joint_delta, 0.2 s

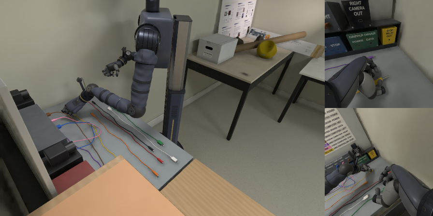R joints -34 7 4 132 62 -56 10, 319 -84 161, 0 87 -50, 100 1 0, 13, tips 17 27 107, 17 67 108, 6 43 74, -10 40 66, -21 39 59. L joints 6 16 -33 98 -20 -63 100, 534 131 30, 39 -36 -85, -68 -73 0, 13, tips 17 -27 107, 17 -67 107, 7 -44 74, -10 -40 66, -21 -39 60. Torso joints 762. Base. Camera 58 1108 786, -7 -80 -59, -100 4 6

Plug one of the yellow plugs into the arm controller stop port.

Rt500500500i500500500m500501499r500500500l500500500 L493497503500489498509499t500500500i500500500m500500500r500500500l500500500 B500500500
